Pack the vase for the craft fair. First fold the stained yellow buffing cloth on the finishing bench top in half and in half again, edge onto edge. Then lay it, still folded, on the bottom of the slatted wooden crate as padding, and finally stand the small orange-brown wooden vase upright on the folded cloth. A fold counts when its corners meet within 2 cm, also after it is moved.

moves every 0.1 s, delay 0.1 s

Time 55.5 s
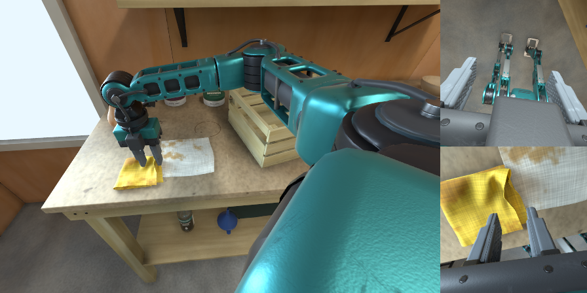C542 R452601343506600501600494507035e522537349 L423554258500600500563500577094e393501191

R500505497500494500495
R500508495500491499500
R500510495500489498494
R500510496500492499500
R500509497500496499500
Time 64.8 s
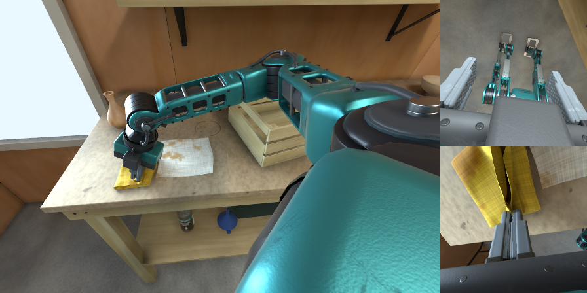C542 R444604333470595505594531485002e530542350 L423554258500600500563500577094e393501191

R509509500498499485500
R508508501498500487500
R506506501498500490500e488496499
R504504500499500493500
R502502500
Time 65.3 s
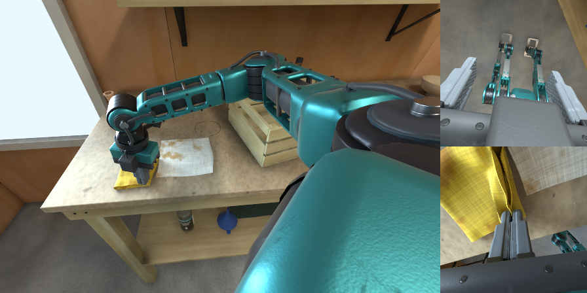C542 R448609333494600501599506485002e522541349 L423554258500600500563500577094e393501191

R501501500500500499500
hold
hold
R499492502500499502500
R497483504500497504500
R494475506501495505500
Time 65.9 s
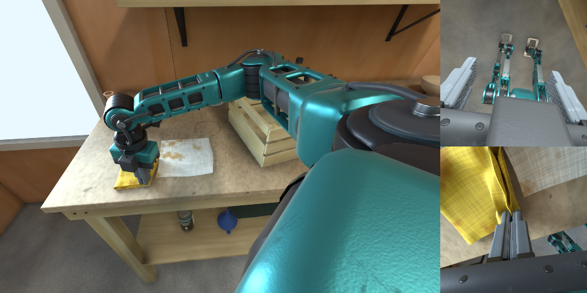C542 R448605334491600501599509487002e523540349 L423554258500600500563500577094e393501191

R490471507501494505500
R483471507500493501500
R476474507500491496500
R470480506500490495500
R468486504500490495500
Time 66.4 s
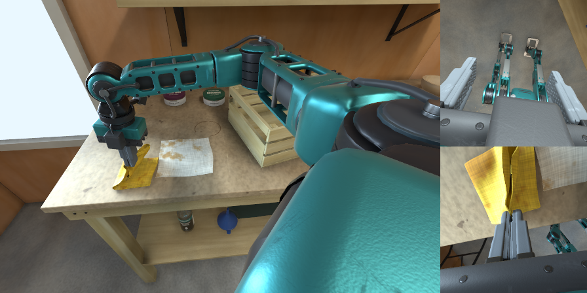C542 R437591338492600500600508503002e514535348 L423554258500600500563500577094e393501191

R466493501501490495500
R465499498501490495500
R466506496501491496500
R468511494501492498500
R471515492501493499500
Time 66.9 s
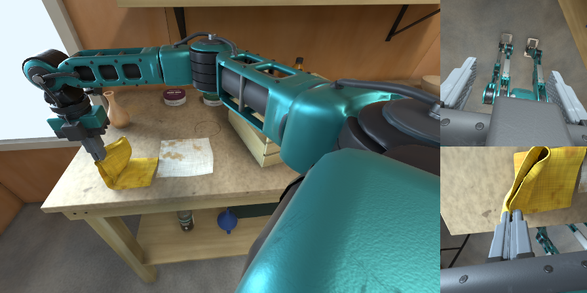C542 R420591337501600499598500519002e491534337 L423554258500600500563500577094e393501191

R474518492501493499500
R478519492501494500500
R483518492500495501500
R486518493500496501500
R488518493500497501500
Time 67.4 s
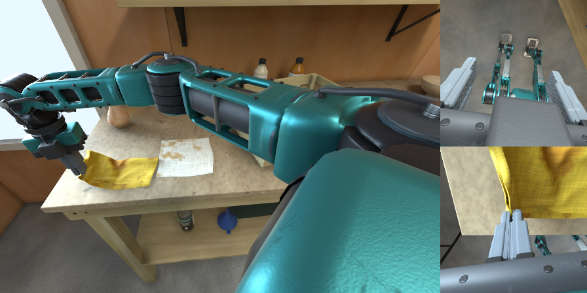C542 R407602332501600500595499531002e479539326 L423554258500600500563500577094e393501191

R489516493500497501500
R492513494500497501500
R495507497
hold
hold
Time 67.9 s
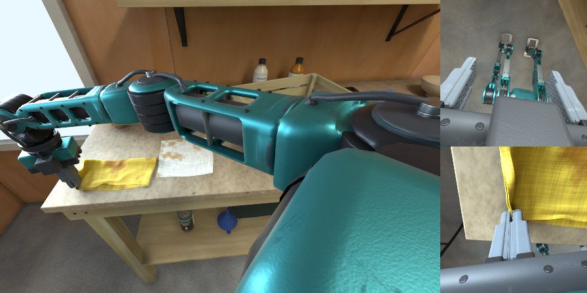C542 R403607329500600500594500535002e476542322 L423554258500600500563500577094e393501191

hold
R500500499
R500502496499498501500
R500503493499496502500
R500504491499495503500
R499506491499495503500
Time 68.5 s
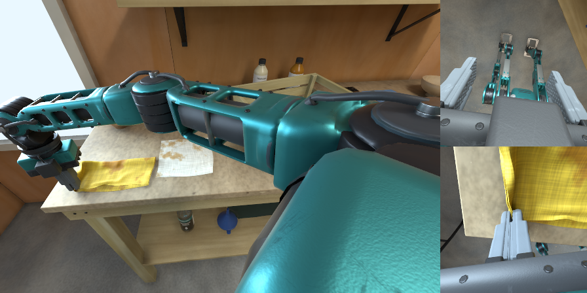C542 R403609326497600499592504540002e477543323 L423554258500600500563500577094e393501191

R500507492499496502500
R500507494499498501510
R498505496500499500509
R496502497500500500520
R495501497
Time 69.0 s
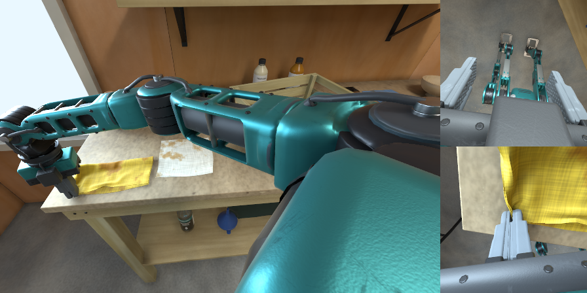C542 R402611324495600498590505543002e477545323 L423554258500600500563500577094e393501191

R495500497500500500530
R495500497
R495500498
R497500499
R499499500
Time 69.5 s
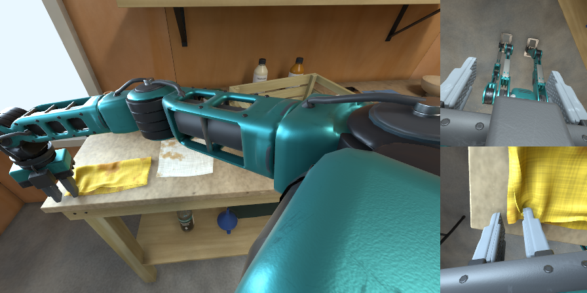C542 R400611322495600498590505543032e475544320 L423554258500600500563500577094e393501191

R500493501500501500500
R500485503500502500500
R499483508503504500500
R498486514506506501500
R498490519509508501500
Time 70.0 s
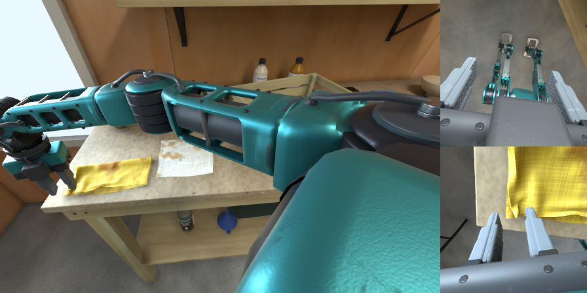C542 R399604327495600505593503536032e475541321 L423554258500600500563500577094e393501191

R499493524512509501500
R499495524513509501500
R498495522512508501500
R498496517509506500500
R499498511506504500500
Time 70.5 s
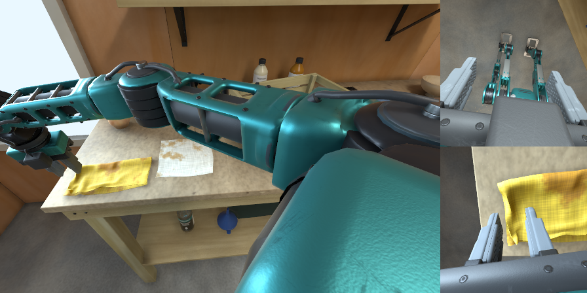C542 R398601338496597525597499523032e474538320 L423554258500600500563500577094e393501191

R500499505
hold
hold
hold
R500502494497501500500
R501503487493501500500
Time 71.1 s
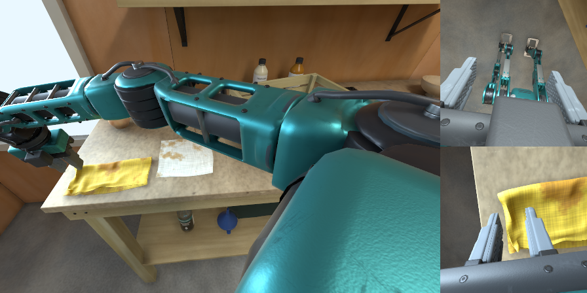C542 R398601338496597525598499521032e473538319 L423554258500600500563500577094e393501191

R502505478489501501500
R502506473485501501500
R502507474485501501500
R501508479487501500500
R500513486
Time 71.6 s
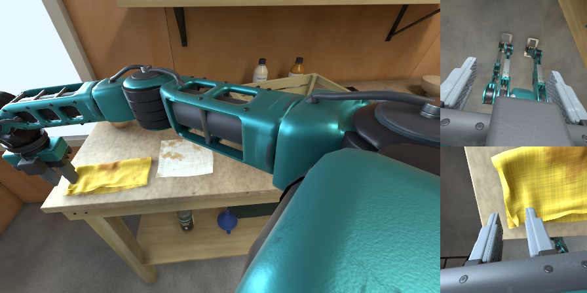C542 R399604326495600503598505518032e475541321 L423554258500600500563500577094e393501191

R498517493498500500500
R494514498
R491508499
R491505499
R493505499
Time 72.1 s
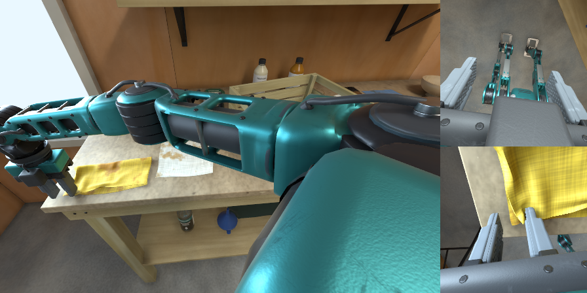C542 R396611323495600499598505518032e471544314 L423554258500600500563500577094e393501191

R496503500
hold
hold
R500501500
R500494500
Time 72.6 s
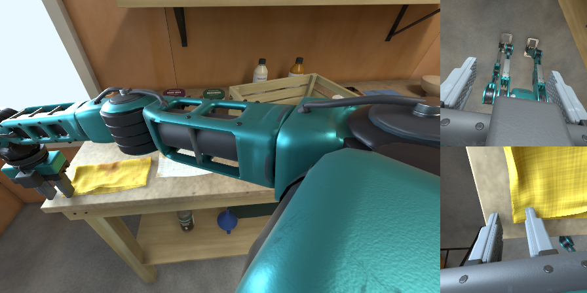C542 R395611323495600499598505518032e469544312 L423554258500600500563500577094e393501191

R500486501
R500482506503500500500
R501483511507501500500
R501489517511501500500
R502493522515500500500
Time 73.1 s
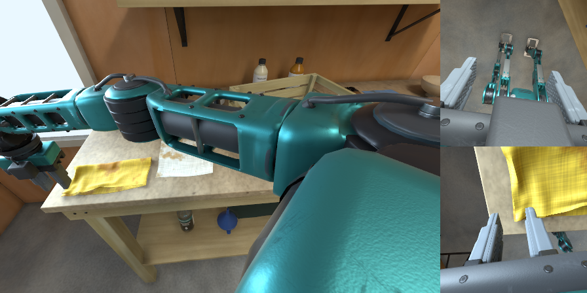C542 R395603328495599510598503518032e471540315 L423554258500600500563500577094e393501191

R502495523516500500500
R502496521515501500500
R501497516511501500500
R501498510507500500500
R501499505504500500500
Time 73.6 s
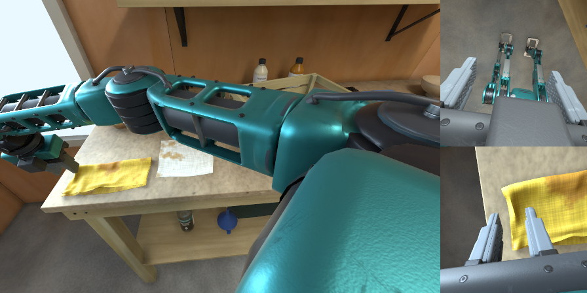C542 R396601338495594533598499517032e471538317 L423554258500600500563500577094e393501191

hold
hold
hold
R499507499502500499500
R498514499504501498500
R498517499504501498500
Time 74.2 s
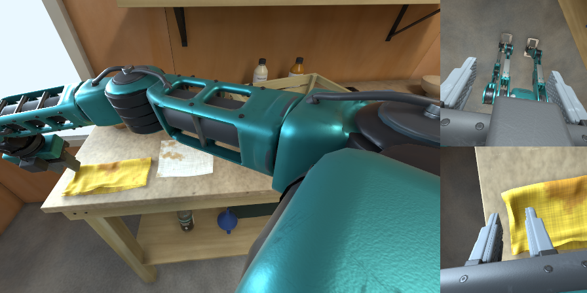C542 R396604338497593537599497517032e470540314 L423554258500600500563500577094e393501191

R499515500
R500514500501500500500
R500511500501500500494
R501506500
R503502501500500499488
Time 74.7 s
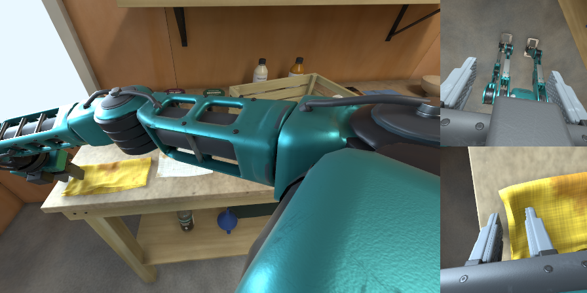C542 R396610338498592540599495516030e468543311 L423554258500600500563500577094e393501191

R504502501
R503502501500501499490
R504502501
R504502500500501498496
R504502501
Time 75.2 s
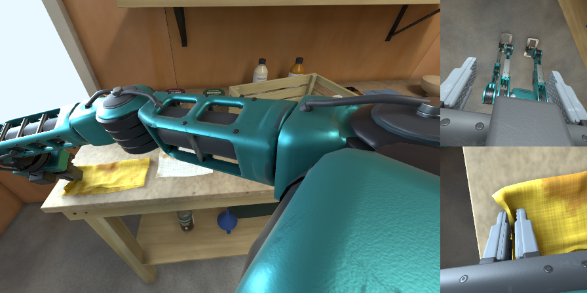C542 R397610338500592540599493515008e469543311 L423554258500600500563500577094e393501191

R504502501500501498500
R505502501500501497500
R505502500500501497500
hold
hold
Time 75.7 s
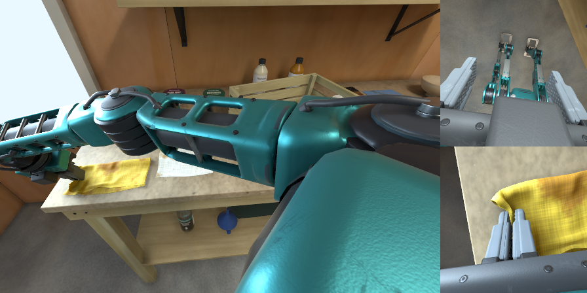C542 R399610339505591540599489513007e468543310 L423554258500600500563500577094e393501191

R501502500
R501501500500500500500
R501499501500499502500
R503495502498498505500
R505489502497496510500
R508485502496495513500
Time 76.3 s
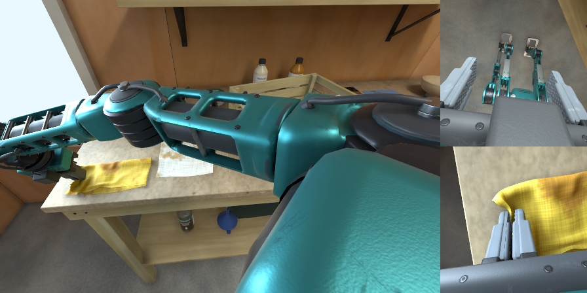C542 R401608339495592538599498517007e475540321 L423554258500600500563500577094e393501191

R518486503494494514500
R526489504493494514500
R531495505492495514500
R532500505492495514500
R533503505492495515500
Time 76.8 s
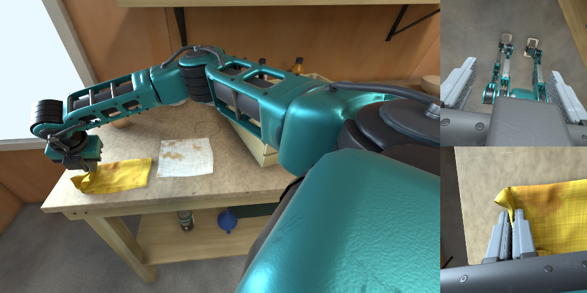C542 R415603342467591525593527525007e503537344 L423554258500600500563500577094e393501191

R533503505492495515500e560504519
R532503505492495514500
R529503504493495513500
R524504504495497509500
R520505504497498505500
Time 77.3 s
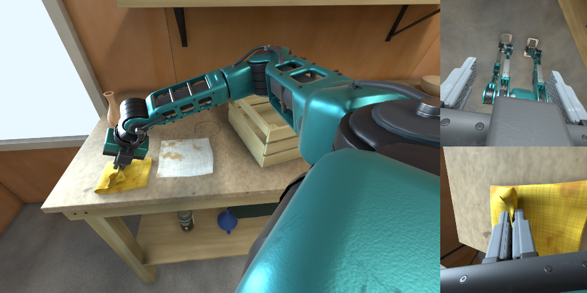C542 R430605344444582510581552527007e533540350 L423554258500600500563500577094e393501191

R516505503
R514506502
R508504501
R503502501
hold
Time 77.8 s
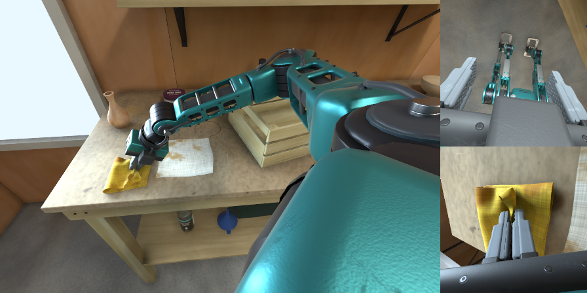C542 R437607346442581508579554527007e539541350 L423554258500600500563500577094e393501191

R500500500
hold
R500500500501501497500
R501501500502502493500
R502501501502503489500
R503501501503504486500
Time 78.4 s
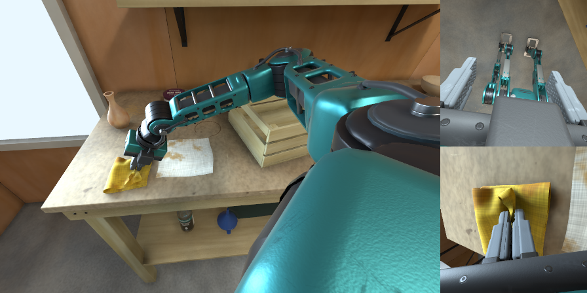C542 R438607346450586511585546526007e535540350 L423554258500600500563500577094e393501191

R503502501504504484500
R503502501504504483500e470490499
R503503500504504483500
R502503500504504483500
R501505500504504483500
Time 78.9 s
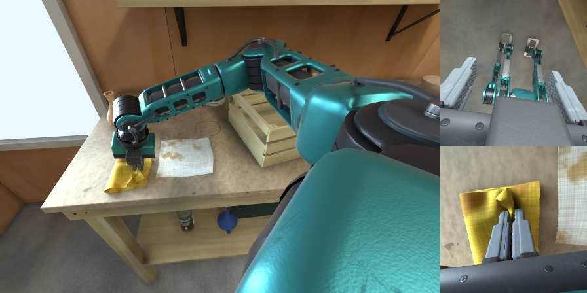C542 R439609346484596522597511521007e519536349 L423554258500600500563500577094e393501191

R501504500504504485500
R501503500503503489500
R501502500502502492508
R502501500501502494500
R504500501501501496517
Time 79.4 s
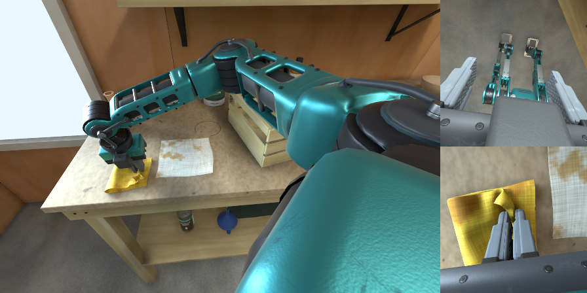C542 R440610346503596526598493516019e508536346 L423554258500600500563500577094e393501191

R505500501501501497500
R505500501501501498511
R505500501
R505500501500500499500
hold
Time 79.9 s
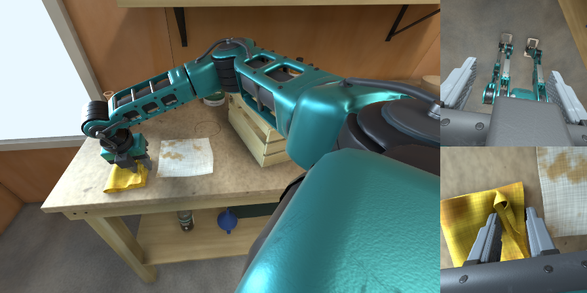C542 R443610346506596527598490515035e508535346 L423554258500600500563500577094e393501191

R501499500
R501494500499500500500
R500487500498500500500
R496480499496500501503
R490478497495500501519
